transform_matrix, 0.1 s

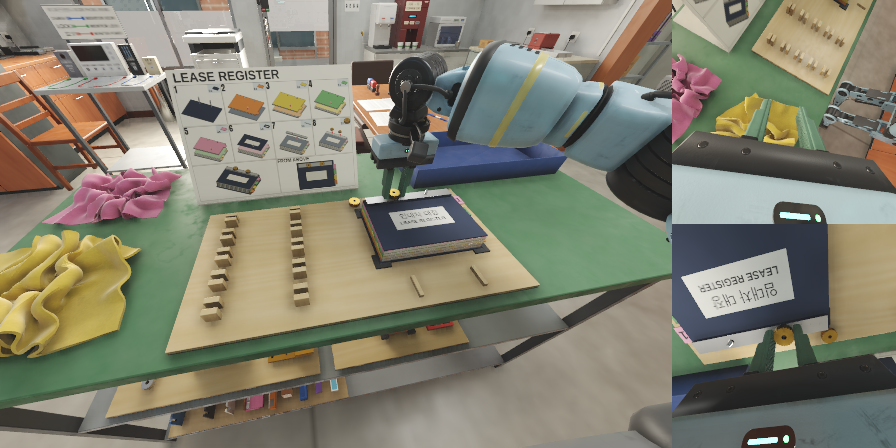R 618 -181 75, 0 0 -100, -8 100 0, 26. L 476 397 222, 21 -57 -79, -93 -36 1, 36. Base. Head -7 44. Camera 233 -9 366, 71 -8 -70, -11 -99 0
right matrix: -0.997 -0.078 -0.003 0.618 -0.078 0.997 0.001 -0.181 0.003 0.002 -1.000 0.075; gripper: 0.026
left matrix: 0.291 -0.933 0.212 0.476 -0.736 -0.360 -0.573 0.397 0.611 0.011 -0.792 0.222; gripper: 0.036
base: 0.000 0.000 0.000
head: -0.114 0.770

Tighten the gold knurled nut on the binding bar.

right matrix: -0.906 0.423 -0.005 0.618 0.423 0.906 -0.005 -0.181 0.002 -0.007 -1.000 0.074; gripper: 0.000
